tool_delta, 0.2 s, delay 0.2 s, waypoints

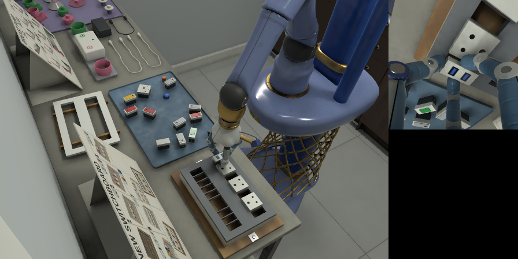R 129 851 667, -1 100 1, -86 0 -51, 23, tips 0 -19 146, 17 10 146, -17 10 146. Base. Camera 927, 3 74 67, 100 -5 0

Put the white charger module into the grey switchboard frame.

R499500500500500500507t500496500i504502500m497501500 B500500500
